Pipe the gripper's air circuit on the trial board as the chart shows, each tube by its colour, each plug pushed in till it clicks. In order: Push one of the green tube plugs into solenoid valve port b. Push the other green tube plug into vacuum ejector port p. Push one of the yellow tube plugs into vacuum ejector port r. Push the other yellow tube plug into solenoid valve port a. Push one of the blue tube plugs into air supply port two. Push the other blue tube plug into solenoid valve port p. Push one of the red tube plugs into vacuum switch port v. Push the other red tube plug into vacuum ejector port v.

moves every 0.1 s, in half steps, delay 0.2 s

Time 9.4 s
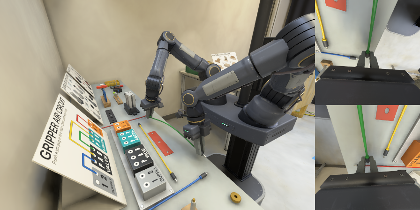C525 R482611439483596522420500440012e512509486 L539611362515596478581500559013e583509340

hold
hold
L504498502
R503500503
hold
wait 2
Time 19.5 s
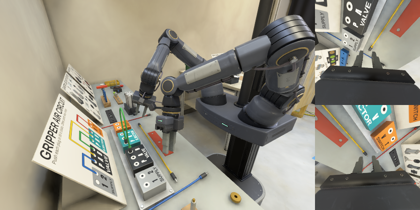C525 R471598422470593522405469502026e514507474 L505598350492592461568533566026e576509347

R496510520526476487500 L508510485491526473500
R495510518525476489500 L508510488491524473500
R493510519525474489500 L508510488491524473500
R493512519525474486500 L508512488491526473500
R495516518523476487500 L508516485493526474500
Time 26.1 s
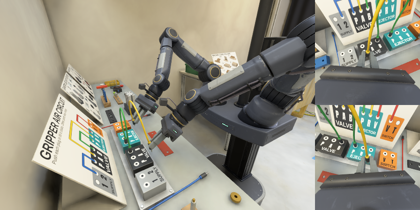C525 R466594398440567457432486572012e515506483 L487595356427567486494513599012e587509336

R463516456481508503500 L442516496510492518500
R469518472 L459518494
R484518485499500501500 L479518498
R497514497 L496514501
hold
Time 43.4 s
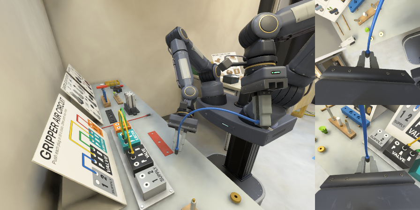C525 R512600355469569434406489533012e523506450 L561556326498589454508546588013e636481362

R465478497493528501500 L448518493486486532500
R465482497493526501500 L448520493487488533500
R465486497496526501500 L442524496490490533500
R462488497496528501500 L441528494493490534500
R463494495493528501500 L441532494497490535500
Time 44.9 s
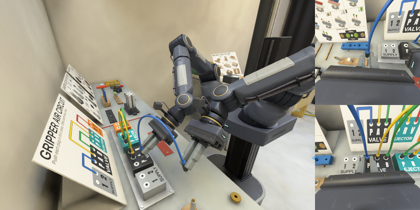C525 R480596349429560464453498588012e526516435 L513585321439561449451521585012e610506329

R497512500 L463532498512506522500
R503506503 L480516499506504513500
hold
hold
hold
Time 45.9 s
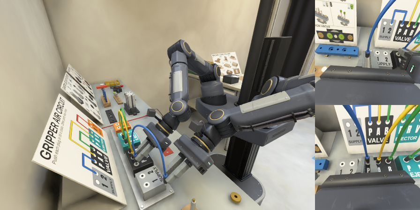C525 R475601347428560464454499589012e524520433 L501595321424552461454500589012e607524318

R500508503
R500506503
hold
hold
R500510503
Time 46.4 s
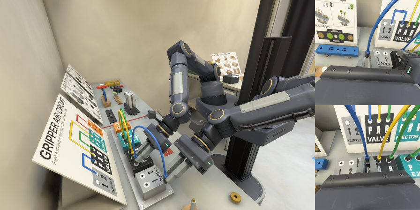C525 R475602347428559464454499589012e524521432 L501595321424552461454500589012e607524318

R500516503
R500518503
R500518503
R500522503501500499500
R500524503
hold
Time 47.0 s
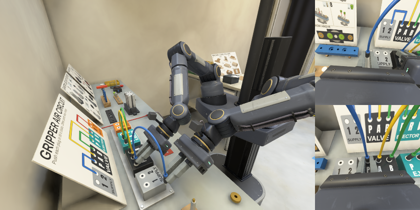C525 R475604347428558463454499589012e524523432 L501595321424552461454500589012e607524318

hold
R500510503
R500506503
R500500503
R501498504
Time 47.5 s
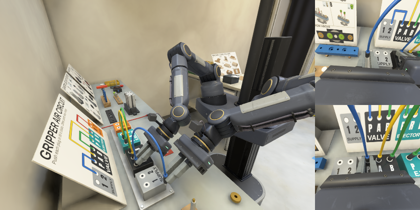C525 R475605347428559464454499589012e524523431 L501595321424552461454500589012e607524318

R501496504
hold
hold
R503496503500502500510
R503496503500502500508
hold
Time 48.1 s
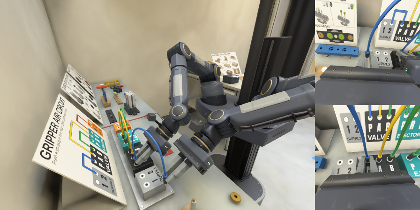C525 R475605347428559464454499589012e524523432 L501595321424552461454500589012e607524318

hold
R510496508
R526492517
R532486533
R526482549
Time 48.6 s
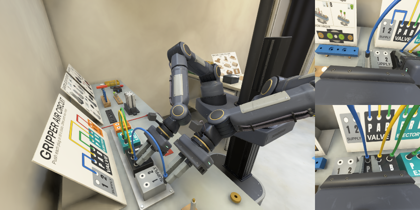C525 R476604348428560464455499589020e524522432 L501595321424552461454500589012e607524318

R509478567 L488498519
R495476580 L464496549
R486474588500500500500 L445496571500500503500
R484474590 L440500573
R490480566 L444508548
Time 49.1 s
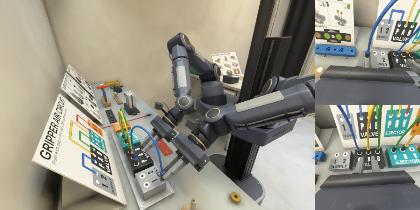C525 R481599362428559464454499589020e524512441 L497595325424552461454500589012e603525319

R496490531 L444520513
L456526494
R500500500 L479520495
L497512500
hold
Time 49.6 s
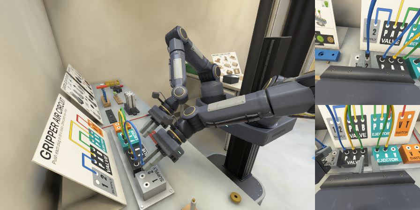C525 R479596375428559464454499589020e523505452 L482598334424551461454500589012e587532323

hold
R501498501
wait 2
L503502503
L503506503
L501508501
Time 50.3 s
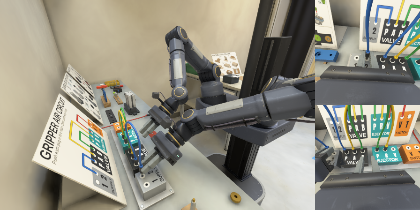C525 R479596375428559464454498589020e523505452 L482600334423551461454500589012e586533322

L501508501
L501508501
L501506501
hold
hold
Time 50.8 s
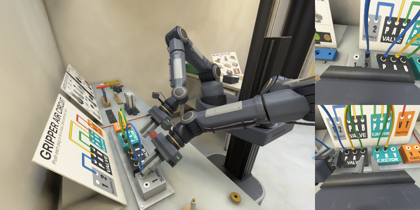C525 R479596375428559464454498589020e523505452 L482602334423551461454500589012e586535322

hold
L501510501
L501516501
L501518501
L501518501
L501522501
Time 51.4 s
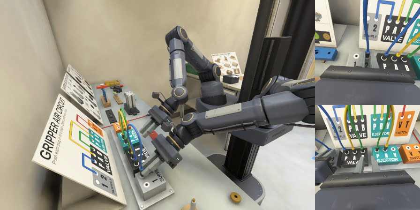C525 R479596375428559464454498589020e523505452 L482604334423550461454500589012e586537322

L501522501
L501516501
hold
L501510501
L501504501
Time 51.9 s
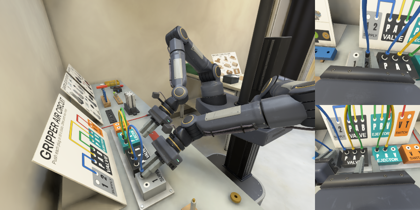C525 R479596375428559464454499589020e523506452 L482605334422549460454500589012e585538321

L501500501
L501496501
hold
hold
R501498501500500500506 L503496503500500500510
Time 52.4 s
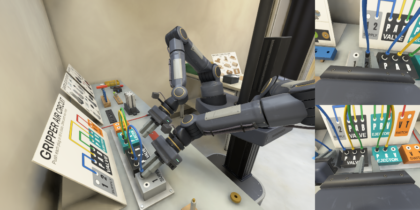C525 R478596375428559464454498589020e523506452 L482605334423551461454499589012e586537322

L503496503500500500508
hold
hold
hold
hold
R502496517502500496500 L507496505
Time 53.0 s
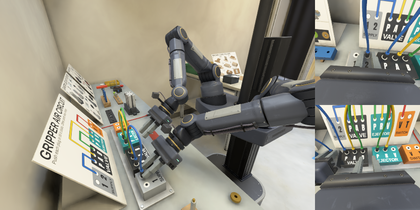C525 R478596375428559464454498589026e523505452 L482605334423551461454499589020e586537322

R505490544506500486500 L518494511
R508484574512500478500 L528488526500502500500
R509482594516500472500 L533482540500506503500
R509482605517502468500 L525476558498514504500e512498495
R509482602517502465500 L507472577497524506500e504498499
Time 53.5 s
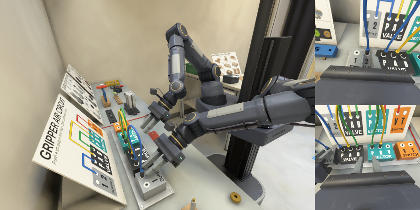C525 R479594383434567467454498589026e524500459 L485604337423551462455499589020e587535321

R508486601517500465500 L497468592497530508500e494496505
R507492594517500465500 L492466596498532510500
R506498584519500467500 L494468595497532508520
R505504577519500467500 L497472595495532507500
R503508572517500465500 L495476596497532506500
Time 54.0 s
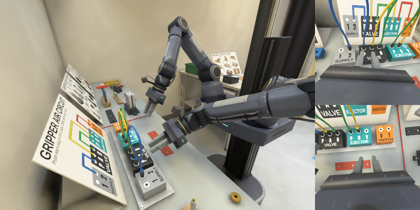C525 R482590410457588479455499589026e528492482 L488596357414545479475499597020e588533321

R502512571517500465500 L496484598498534504500
R501514567517500465500 L498492596497534500500
R500516562517500465500 L499500595497532497500
R498518561517502465500 L499506598497532494500
R497520556517502468500 L500512592498532491500
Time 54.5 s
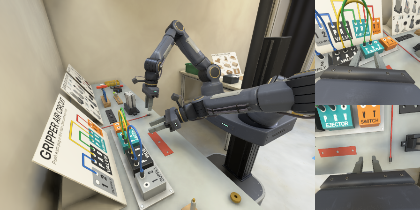C525 R482593429487599494454499589026e525496492 L487591383409542504506501600040e583532325

R497520556517500468500 L500516589496532490500
R497522556519500467500 L501522588498532489500
R497522556519500467500 L504526591498532486500
R497520554519500467500 L504528588495530486500
R497520554517500468500 L504530582496528487500
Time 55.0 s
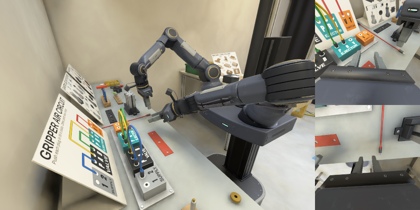C525 R481598445519598510455500589026e516506493 L487595408418549529535502594040e573530333

R497526551516500470500 L505536571498524489500
R498532540514500477500 L505536550498518491500
R500534521508500488500 L503532524
R503524506 L504522504
R503512500
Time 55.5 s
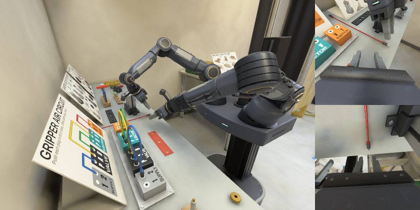C525 R480605458545586523455500589026e507518490 L487604428433559545556500583040e563527346

L501500499
R501498499
hold
hold
hold
R503498497 L503498497
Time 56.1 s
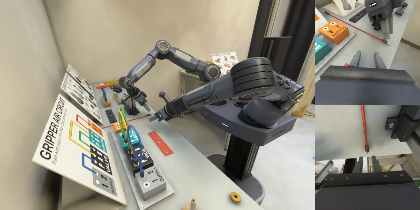C525 R480609459546585524455500589026e506521490 L487608429433559546557500582040e561530346

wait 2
R503498500
hold
R503502500
R500520500
R499538501
R499536501
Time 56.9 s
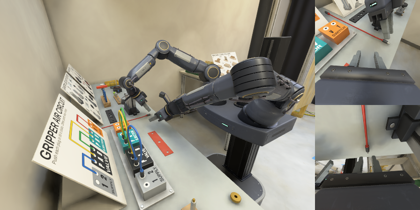C525 R480609459546585524455500589026e506521490 L487608429433559546557500582040e562530346

R500524500
R501518499
R503514500
R503508500
hold
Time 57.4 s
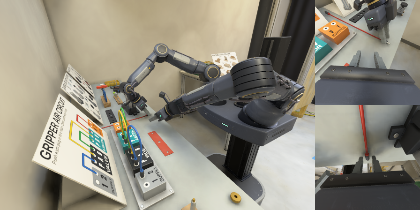C525 R480617459547585524455500589026e503526489 L487608429433559546557500582040e562530346

hold
R501498499500500500474
hold
hold
R503498500
hold
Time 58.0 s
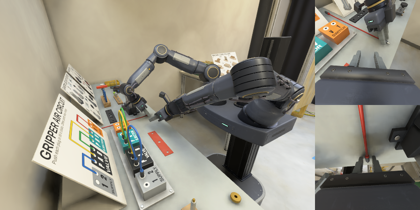C525 R480618459547585524455500589026e503527489 L487608429433559546557500582040e562530346

hold
R503496500
R503486500
R507474502
R514464506
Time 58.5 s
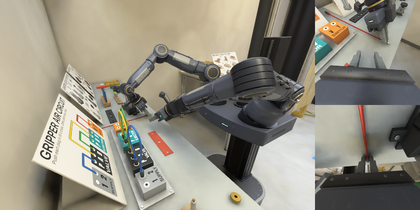C525 R480618459547585524455500589012e503526489 L487608429433559546557500582040e562530346

R518458508
R514472506
R507490502
hold
hold
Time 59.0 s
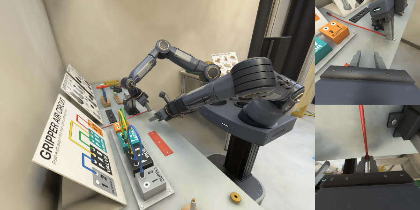C525 R482611460546585524455500589012e506520491 L488607429433559546557500582040e562530346

R514472506498500504500
R526446514497500506500
R534424520495500510500
R539416522495500510500
R541406525494500511500
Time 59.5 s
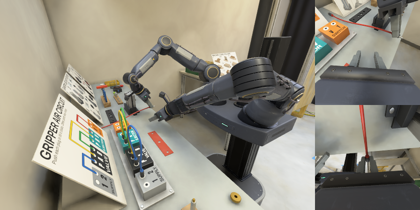C525 R486603462544587522455500589012e510515494 L487607429433559546557500582040e562530346

R544408525495500510500
R545408526495498510500
R544410525494498508500
R545412526494496508500
R547410528495494510500
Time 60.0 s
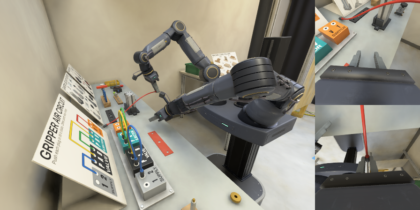C525 R497579469534592518454500589012e530495504 L487608429433559546557500582040e562530346

R550410528495492510500
R548412529495490510500
R536420534497482511500
R521430538499476511500
R498448540504470513500
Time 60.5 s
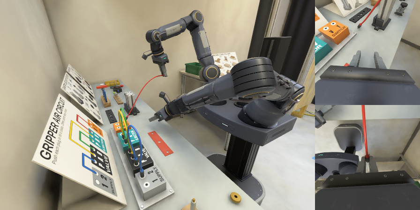C525 R509556476524596516447499585012e557482508 L487607429433559546557500582040e562530346

R478468536508468515500
R466484534509468513500
R462492532509468513500
R459496529508466515500
R459496529508468515500
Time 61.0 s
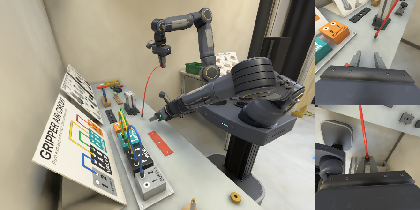C525 R505546486507597525426488566012e570479508 L487608429433559546557500582040e562530346

R456498529511468515500
R455500525511468515500
R460508515506472513500
R466514510504478510500
R473516503502486509500
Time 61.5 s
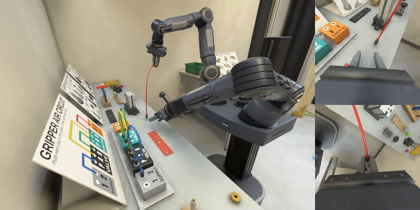C525 R492546494486594532412473540012e571479508 L487608429433559546557500582040e562530346

R479516498503490506500
R485514498501494504500
R490510498500496503500
R496504498
hold
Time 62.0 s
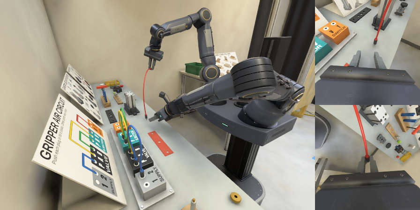C525 R486551494478592532410468530012e568479508 L487608429433559546557500582040e562530346

hold
R503498500
hold
hold
hold
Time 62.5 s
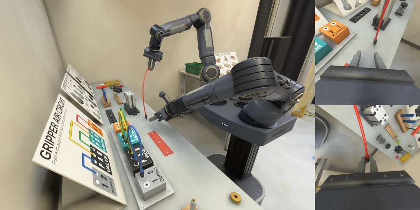C525 R485551494477592532410468529012e568479508 L487608429433559546557500582040e562530346

R504498502
hold
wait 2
L500506518499494496500
L497514538499488490500
L493516549498488489500
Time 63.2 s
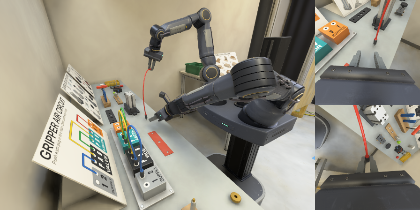C525 R485551495477592532410468529012e568479508 L487608429433559546557500582040e562530346

L491516543498488489500
L485514537499490493500
L480512529499492496500
L476510521
L475508517
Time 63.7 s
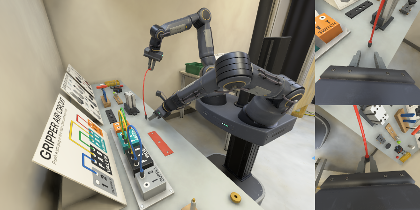C525 R485551495477592532410468529012e568479508 L485612439435565538548497588040e554528361

L480504513
L487500509
L488498505
L488496505
L494496505
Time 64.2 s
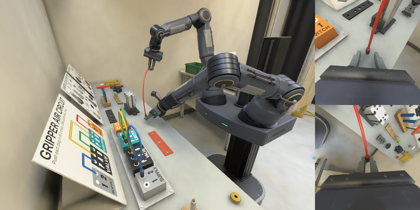C525 R485551495477592532410468529012e568479508 L479614444435566537546496589040e551530368

hold
hold
L503498497500500500460
hold
hold
hold
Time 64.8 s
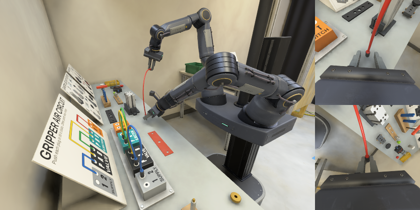C525 R485551495477592532410468529012e568479508 L477614445435566537546496589040e550529370

hold
hold
hold
L503488500
L503474500e508472512
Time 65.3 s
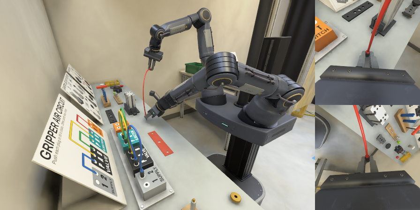C525 R485551495477592532410468529012e568479508 L477614445435566537546496589012e550529370

L509462495e515458508
L515460492
L512474495
L506488497
hold
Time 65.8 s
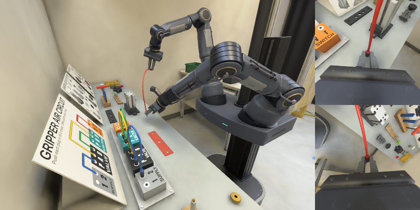C525 R485551495477592532410468529012e568479508 L478606444435566537546497589012e553522371

hold
R490508474493502507500 L496490487500496500500
R476518446484504512500 L491482473501490501500
R466526426479508516500 L488476463500486503500
R459530413475510520500 L485474457500484503500
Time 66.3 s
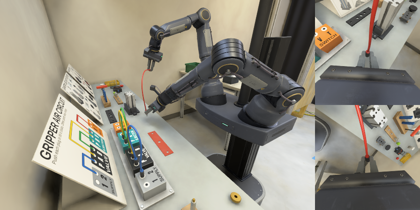C525 R483553491475592528411466531012e567479508 L478605442434566535544496590012e554520371

R455532406471508521500 L484470452500482503500
R457532407469506520500 L484472452498482504500
R458536409467504517500 L484472452498482504500
R459540410464500514500 L484474450499482501500
R463540417466496510500 L484476450499482501500
